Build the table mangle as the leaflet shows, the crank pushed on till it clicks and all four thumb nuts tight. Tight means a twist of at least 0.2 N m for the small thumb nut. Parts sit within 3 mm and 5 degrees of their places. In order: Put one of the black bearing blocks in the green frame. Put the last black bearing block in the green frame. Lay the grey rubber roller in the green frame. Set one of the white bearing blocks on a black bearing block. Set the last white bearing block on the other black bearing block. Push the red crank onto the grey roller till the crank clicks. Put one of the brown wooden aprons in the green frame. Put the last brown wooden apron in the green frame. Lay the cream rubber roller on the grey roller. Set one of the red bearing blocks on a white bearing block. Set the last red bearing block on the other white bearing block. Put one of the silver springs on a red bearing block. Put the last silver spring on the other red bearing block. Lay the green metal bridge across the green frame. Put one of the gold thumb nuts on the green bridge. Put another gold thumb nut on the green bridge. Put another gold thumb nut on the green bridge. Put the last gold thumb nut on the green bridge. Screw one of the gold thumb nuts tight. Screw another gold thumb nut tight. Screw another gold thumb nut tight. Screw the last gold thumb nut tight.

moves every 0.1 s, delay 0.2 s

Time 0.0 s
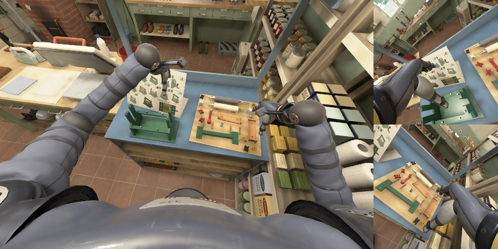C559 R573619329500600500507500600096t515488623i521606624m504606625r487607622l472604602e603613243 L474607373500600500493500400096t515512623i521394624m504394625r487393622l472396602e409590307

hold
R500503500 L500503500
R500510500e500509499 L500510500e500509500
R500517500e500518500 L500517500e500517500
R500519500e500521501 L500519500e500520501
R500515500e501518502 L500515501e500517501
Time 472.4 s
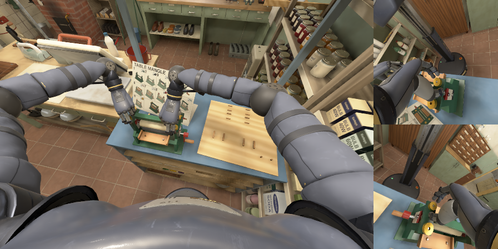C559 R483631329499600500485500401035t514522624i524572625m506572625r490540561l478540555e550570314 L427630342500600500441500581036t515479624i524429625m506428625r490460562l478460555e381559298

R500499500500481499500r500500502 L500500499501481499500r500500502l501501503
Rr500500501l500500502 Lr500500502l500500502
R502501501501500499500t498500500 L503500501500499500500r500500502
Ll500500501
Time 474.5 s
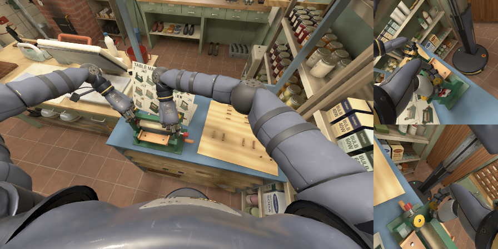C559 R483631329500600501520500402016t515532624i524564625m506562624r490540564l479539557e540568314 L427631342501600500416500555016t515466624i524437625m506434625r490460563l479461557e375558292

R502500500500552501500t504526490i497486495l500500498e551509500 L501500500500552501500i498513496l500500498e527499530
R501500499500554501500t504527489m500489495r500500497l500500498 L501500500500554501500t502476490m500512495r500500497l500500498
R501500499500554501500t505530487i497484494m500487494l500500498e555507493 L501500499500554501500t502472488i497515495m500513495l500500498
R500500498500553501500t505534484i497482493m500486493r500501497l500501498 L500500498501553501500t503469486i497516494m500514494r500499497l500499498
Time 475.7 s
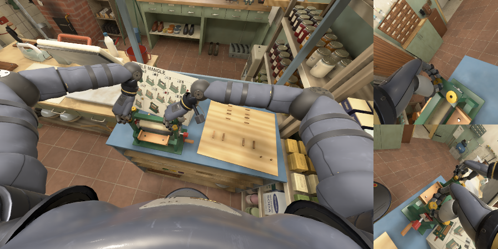C559 R483631329500600500401500488015t513532624i525563625m507562624r490541556l478542551e581570309 L427631342501600500561500579015t520467624i524438625m506437624r490458556l478458551e392556309

Rt500502500i500499500m500499500 Lt500498500i500501500m500501500
Rt499499500i500501500m500501500 Lt500501500i500499500m500499500
Rt500498500i500503500m500503500 Lt500502500i500497500m500497500
R499500498t500498499i500504500m500504500 Lt500502499i500496500m500496500
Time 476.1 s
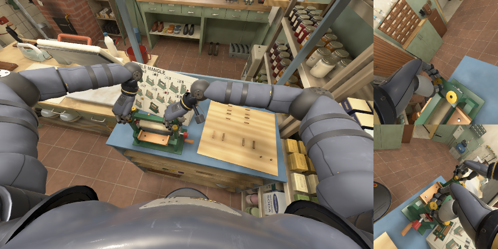C559 R483631329500600500401500488018t513530625i525564625m507562625r490541556l478542551e581570309 L427631342501600500561500579018t520470625i524438626m506436625r490458556l478458551e392556309

Rt501493499i500507500m500508500r500500502l500499501 Lt499506499i500493500m500492500r500501502l500501501
Rt502492499i499506500l501497503 Lt497508500i500493500r500501504l501503503
Rt502493500r500499506l501498505 Lt496507500m500496501l501502505
Rt501498500r500499504 Lt497503501r500501507
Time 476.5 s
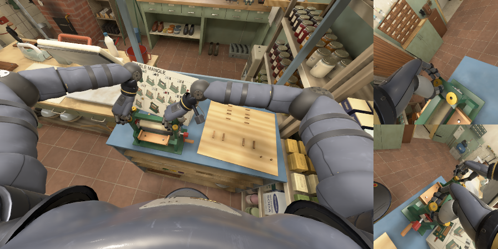C559 R483631329500600500401500488031t513523624i525570625m507570625r490541558l478540552e581570309 L427631342500600500561500579031t519476624i524431625m506429624r490459558l478460552e392556309

Rt501500501 Lt498500500l500500502
R500500500500498500500r500500502l500501503 L501499500500498500500l500499503
R500499500500493500500m500501501r500500502 L500498500500493500500r500500502
R500498500500483500500t500501500 L500498500500483500500l500500503
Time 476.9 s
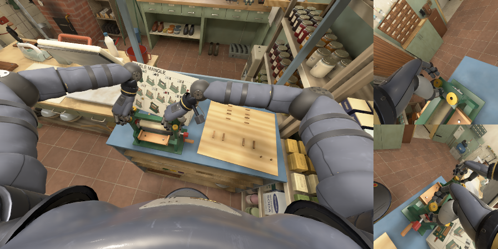C559 R483631329500600500401500486036t515521624i524572625m507571625r490540562l479539556e581570309 L427631342500600500560500580035t515478624i524429625m506428625r490460564l478461556e392556309

R500499501501468500500r500500502l500500501 L500499500500468500500e496503497
R500500501500457500500r500500502 L499500500500457500500
R499500501500452499500r500500502l500499501e457499510 L499501500500452499500
R498500500500449499500 L499501500500450499500
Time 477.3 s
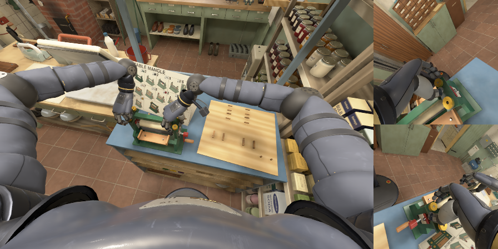C559 R483630329500600500416500445035t515522624i524572625m507572626r490540565l478540558e572572312 L427629342500600500520500598035t515478624i524429625m506428625r490460566l478461559e390557308

R499499499500448500500 L499500499500449499500e479502481
R500499499500449500500l501500501 L499500499500449499500
R500500500501449499500e449489501 L500500499500449500500
R500502500501455498500 L500501499500455500500
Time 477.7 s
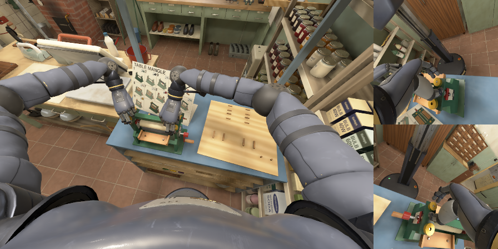C559 R483630329499600500479500402035t515522624i524572625m507572626r490540566l478539559e551571314 L427630342500600500445500584035t515478624i524429625m506428625r490460566l478461559e382559299

R500501500500475498500 L500500499501475499500
R501500500500493499500 L501500499501493499500
hold
L502500501
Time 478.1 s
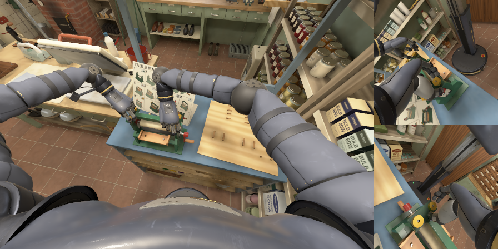C559 R483631329500600500521500402035t516522624i524572625m507572626r490540566l479539560e540568315 L427631342501600500416500554035t515478624i524429625m506428625r490460566l478461559e375559292

hold
Rt500501500i500499500m500497499 Lt500499500i500502500m500502500
Rt500504500i500496500m500494499 Lt500496500i500506500m500505500
Lm500505500
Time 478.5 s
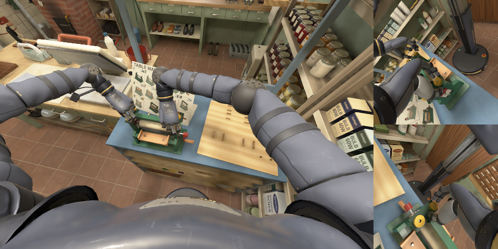C559 R483631329500600500521500402034t515522624i524572625m507572626r490540566l479539560e540568314 L427631342501600501416500554035t515478624i524429625m506428625r490460566l478461559e375559291

Rt500504500i500496500m500495500 Lt500496500i500506500m500505500
Rt500504500i500496500m500496500 Lt500496500i500506500m500505500
Ri500496500m500496500 Li500506500m500506500
Rt500504500i500496500m500496500 Lt500496500i499501499m500500499
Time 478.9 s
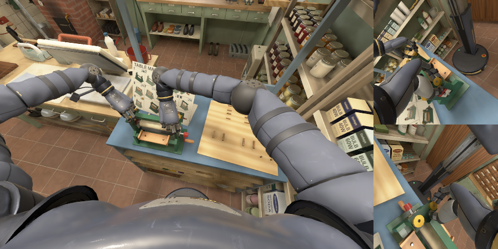C559 R483631329500600500521500402024t515527624i524567625m507565625r490540566l479539560e539568314 L427631342501600501416500554024t515473624i524436626m506434626r490460566l478461559e374559291

Rt500504500i500496500m500496500 Lt500496500i499500499m500499499
Rt500499500i500498500m500501500 Lt500496500
R500501501500516500500t501510497i499496499m499496498r500500499l500500499 L499500501500516500500t500493498i499507499m500507498l501500500
R500501501500538500500t502523492i498490496m499490495r500500497l500500497e533506502 L500500500500539500500t501481493i498515496m499514495r500499498l501500498e521500526
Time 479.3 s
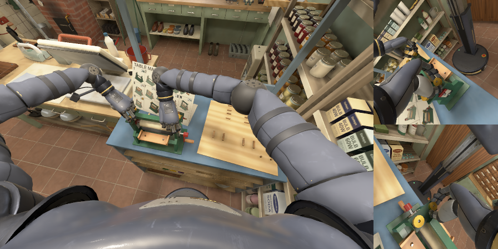C559 R483631329500600500521500402020t515528625i524564625m507563626r490540566l479539560e540568314 L427631342501600501416500554021t516470624i524435625m506433625r490460566l478461559e375559292

R502501501500550501500t503530488i497486495m499486494 L501500501500551501500t503472488i497518494m499518493r500500497
R502500500500554501500t503527490m499489496r500500497e554508498 L501500501500554501500t501470486m500518492l501500497
R501500499500555500500t505529488i498485495m499487494r500500497l501501498 L500500500500554501500t498469485i497517493m501518492r500500497
R501500499500554500500t506531486i498483494m499485493l501501498 L499500500501554501500m501516493r500500497l501500498e520494518
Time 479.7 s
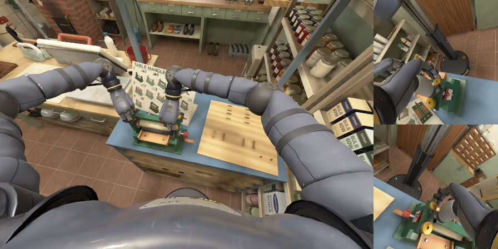C559 R483631329500600500454501411016t514532623i523563625m506561624r490540563l479539557e557571314 L427631341501600500470500595014t522467623i523439625m505437625r490460563l479461557e384559302

R500500499500550501500t506532486r500500497l501501498 L499499500501550501500t493471486l500500498
R500500498501545501500r500500497l500500498e538494492 L499499500500545501500t491471486r500500497l500500498
R500500498501539501500t509532486l500500498 L501499500500539500500t490473487i499514495l500500498
R499499498500522501500m501488494r500501497l500500498 L504499499500523500500t490475488i499510496r500499497l500499498
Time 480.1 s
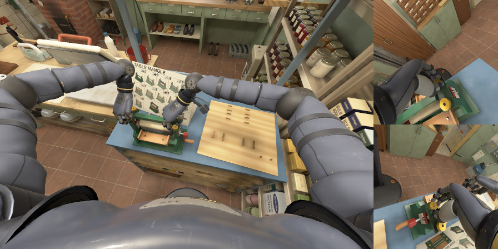C559 R483631329501600500405501468013t510532623i525562625m505559624r490540560l479540554e577571310 L426631342500600500544500590006t523462622i522445623m507439624r490460560l479460554e391557308

R499499498500507501500 Lt496476488i498512495m498517492l500499498
Rt513532486i496484494l500501498
L504500497t496477489i498512495m499519492r500499499l500499499
Rt509523491i497489496m500491496r500501499 Lt497480490i498512495m501518492
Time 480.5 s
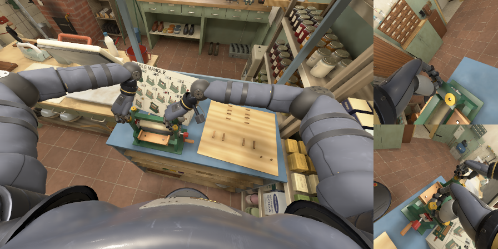C559 R484631329500600500401500488013t510532623i526562625m506559624r490541557l479541552e581570309 L426630342500600500561500579000t524456620i522447623m505438625r490459557l478459552e392557309

Rt502507498i499497499m500497499r500501500l500499501 Lt495491496i499504498m501511495r500500501l500500501
Rt500499500i500501500m500501500r500500501 Lt492510502i501491501m500498498r500501503l500501503
Rt500498500i500502500m500502500r500499501 Lt490521505i501484502m500490500r500501507l501502507
Rt501498500i500504500m500504500 Lt489524505i501483502m500488500
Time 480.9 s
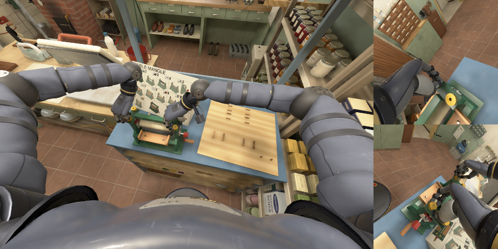C559 R484631329500600500401500488016t509530623i526562625m506560624r490542557l478540552e581570309 L426630342499600500562500579000t525456620i523445623m506439625r490459558l478459553e392556309

Rt501497500i500505500m500505500 Lt487526504r500500505
Rt504492500i499507500m500510500r500499503l501500502 Lt489518500m500496500l500500502
Rt506492501m500508501r500499506l501498503 Lt498503500m499500500r500500502
Rt505495501i498504501l501499505 Lt501498500m500501500
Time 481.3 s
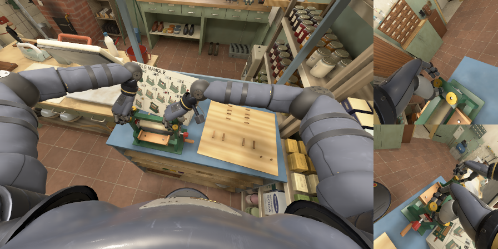C559 R483631329500600500401500487026t510526624i526568625m506566624r490541558l478540553e581570309 L427630342500600500561500579039t514482624i524428625m506427625r490460565l479461559e392557309

Rm501502501r500500504 Lt501496500
R501500500500499500500t501501500l500500503 L501500500500499500500
R501499500500495500500r500500502 L501499500500495500500t501498500
R500498500500488500500l500500502 L500498500500486500500e499499499
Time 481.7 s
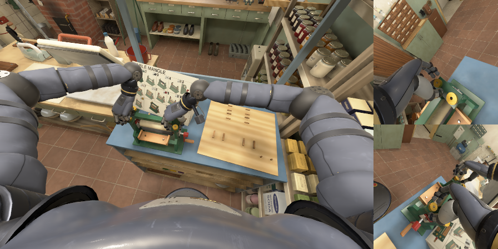C559 R483631329500600500401500487036t515521624i524572626m506571625r490540564l479539558e581570310 L427630342500600500561500579036t514479624i524428625m506428625r490460566l479461559e393557309

R500499500500475500500 L499499500500470500500
R500500500500465499500 L499500500500456499500
R499501500500461499500 L498501500500450499500e487504490
R498500501500460500500 L498500500500449500500
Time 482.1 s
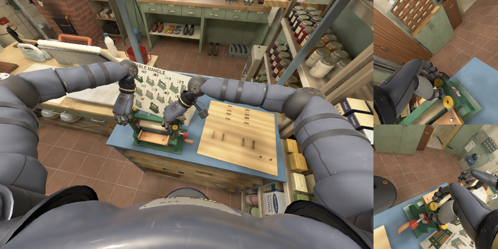C559 R483631329500600500411500454035t515521624i524572626m507571625r490540565l479539560e574572311 L427631342500600500522500598036t515478624i524428625m506428625r490460566l479461559e390559308

R499499500500460500500e461496508 L500499499500449500500
R500499499500460500500 L500500499500449499500
R500500500500461499500 L500501499500449499500
R500502500500465499500 L500501499500454499500e475497471
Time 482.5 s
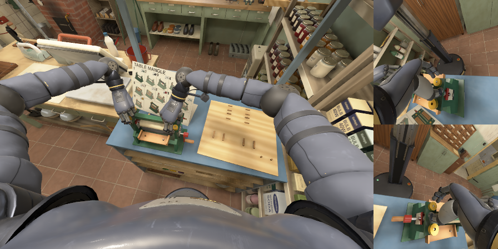C559 R483630329499600500448500415035t515521624i524572626m507571625r490540566l479539560e563572313 L427630342500600500455500589035t515478624i524428625m506428625r490460566l479461559e385559302

R500501500501479499500 L500500499501473499500
R501500500501493499500 L500499500501491500500
R502500501500499500500
R502501501
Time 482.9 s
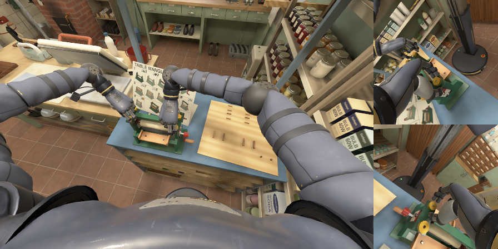C559 R484631329500600500487500401035t515521624i524572626m507571625r490540566l479539560e549570315 L427631342500600500416500554035t515478624i524428625m506428625r490460566l479461559e376559292

L501500500
hold
Ri500498500m500499500 Li500501500
Rt500505500i500494500m500495500 Lt500495500i500505500m500505500
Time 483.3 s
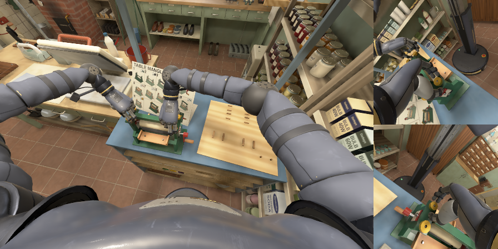C559 R483631329500600500487500401035t515521624i524572626m507571625r490540566l479539560e548570314 L427631342500600500416500554035t515478624i524428625m506428625r490460566l479461559e375559292

Ri500494500
Ri500493500m500495500 Li500505500m500505500
Rt500504500i500493500m500495500 Lt500496500i500505500m500505500
Rt500504500i500493500m500495500 Lt500496500i500505500m500505500
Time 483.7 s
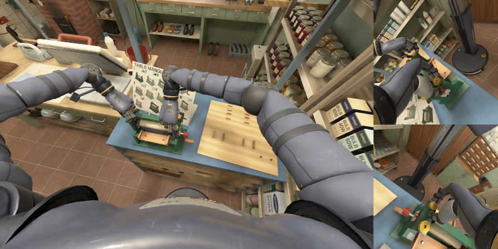C559 R483631329500600500487500401025t515526624i524566626m507566625r490540566l479539560e548570315 L427631342500600500416500554026t515474624i524433625m506432625r490460566l479461559e375559292

Rt500504500i500499499m500495500 Lt500496500i500505500m500500499
Rt500502500m500494500 Lt500496500i500506500m500499500
Rt500499500m500494500 Lt500496500i500501500
Rt501509498i499491498m499496498l500500499 Lt500501500i499503499
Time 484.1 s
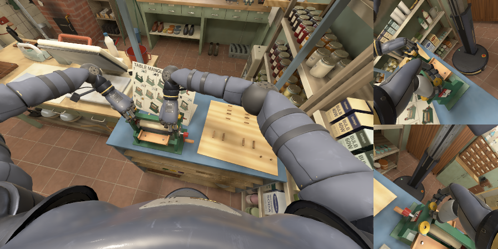C559 R483631329500600500486500401020t515528625i524564626m507562626r490540566l479539560e548570315 L427631342500600500416500554020t515470624i524437626m506433625r490460566l479461559e375559292

Rt502523492i498484496m499490494r500501498l500500498 Lt501487496i498509497m500507497r500500499l500500499
Rt504535485i497479493m499484490r500500497l501500497 Lt503474490i497516494m499514494r500500497l500500497
Rt504535484i496479492 Lt504466484i497520492m499518492l501500497
R501500501500511500500i496479492m499484492r500500497l501501497 L500500501500515500500t503471487i497518493m499515494r500500497
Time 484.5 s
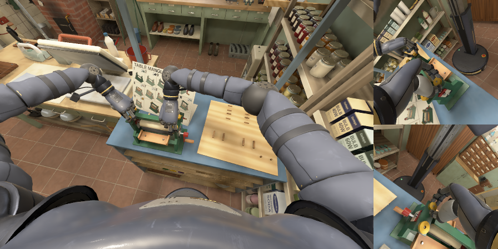C559 R483631329500600500486500401016t515530624i525562626m506560625r490540564l479539558e548570315 L427631342500600500416500554016t515467624i524438626m506434625r490460565l479461558e375559292

R501500501500529500500r500500497e529502500 L500500501500537500500t503470486i497519492m499516493r500500497l501499498
R501500500500540500500l500500498 L501500501500550500500t503469485i496520492m500517492l500500498
R501500500501542500500t508534485m498483491r500500497l500500498 L502500500500554501500t501470486i496517493r500500497l500500498e527498528
R500500500501543501500t512533485i494482493m497481490l500500498 L501499499500555501500t496471486m501516493r500500497l500500498
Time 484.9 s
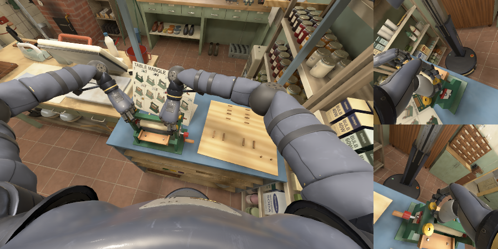C559 R483631329501600500452500413014t509531623i526559625m508561625r491540561l479540555e558571314 L427631342501600501449500586011t521465623i525441625m504436624r490460561l479460555e382560300

R500500501501543501500t515533486r500501497l500501498e541498493 L499499499500554500500
R500500501501543501500t517533485i495484493l500501498 L501499501500554500500t490474487m500513494r500499498l500499498e517494515
R500499500500543501500t519533485i496481492m503488494 L504500501501554500500t495477489i498513495m500514494l500499498
R500499500500532501500m504490495r499501499l500501499 L506500501500540500500r499499498
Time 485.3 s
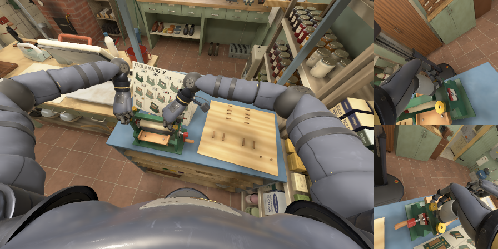C559 R484631329501600501409501460010t505533622i525559626m501555623r491541558l479540552e576570311 L426631342500600500529500596000t524455620i522446623m506440623r491460558l479460553e391558308

R501499499500514501500t521533485i494481492 L506500500500518500500i498515494l500499499
R501499498i492481491m500486493r499501499l500501499 L505500500t494481490i497517493m499512495r499499499l500499499
Rt522532485i492479490m500485492r500501499 Li497518493m499513495r500498499
Rt520531486i496479491m500488494 Lt497482491
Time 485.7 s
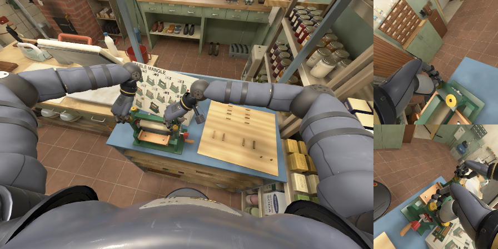C559 R483631329499600501401500487009t506534622i524560626m505556624r490542557l478541551e581569310 L426631341500600500561500579000t526451619i523444625m506442623r490459557l478459551e392557309

Rt510514496i499489496m501500500l501500500 Lt492486493i497519493m499510496r500499500l501500501
Rt498497501i501499500m500507504r500499501 Lt492506502i497504497m499499500r500501504l501501504
Rt498495501i499501500m500509504 Lt490524506i499491500m500489502r500502508l501502506
Rt499495500i500502499m500510503 Lt490530506i500487499m500486502r500501505l501502507
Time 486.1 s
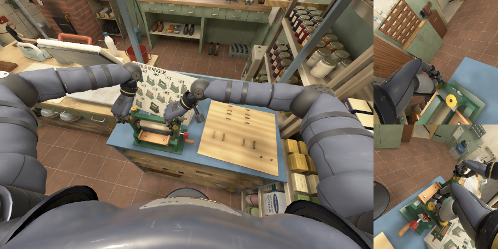C559 R483631330499600501401500488005t507536622i525562626m506550620r490542556l478542551e582569310 L426631341500600499562501579000t525448618i524442626m506442623r490458557l478459552e393557309

R501501494t500494500i500502499m500512503 Lt489532506i501488500m500486502
R501502494t503491501i500508499m500518504r500499502l500500501 Lt487533505i499492500m500493501r500500502l500501503
Rt505490502i499510500m501523505r500499504l501498505 Lt486532504i499497500m500498500
Rt508491502i499507500m501514503l501499503 Lt490519501m500501500
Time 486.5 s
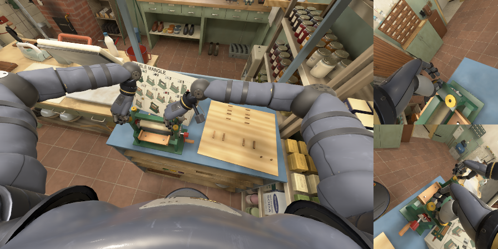C559 R483630329500600501401500488019t506529623i525565626m505561623r490541557l478542551e582569310 L427630342500600500561500579030t519473623i524429625m506427625r490459563l479461559e393557309

Rt506496501m501505501r500500506l501498505 Lt499500501r500500502
Rm500498500l500499504 Lt499498500
R500499500500497500500i500499500r500500504l500499504 L501500500500497500500t500495500
R501498500500492500500t501501500 L501498499500492500500t501495500
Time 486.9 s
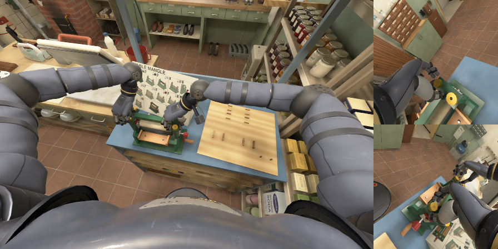C559 R483631329500600501401500487037t514521624i524573626m506573626r490540563l479539557e581569310 L427631342500600500561500579041t513484625i523428625m506428625r490459565l479461560e393557309

R501499500500480500500r500500502l501500502e488513500 L501498499500480500500t501496500e497499499
R500500501500464499500 L499500500500464500500t501497500
R499500500500454499500 L498500501500453499500
R498499501500449500500 L498501501500449499500e485505487
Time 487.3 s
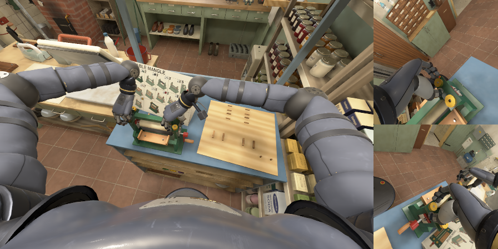C559 R483631329500600501410500456035t515522624i524572626m506572626r490540566l479539560e574573311 L427630342500600500533500594036t514479625i523428625m506428625r490459566l479461560e391558309

R498500500500447499500 L498501500500448500500
R500501499500447499500 L499501499500447500500
R501501499500457499500 L500501498500457499500e478501478
R500500500500478499500 L501500499500479499500
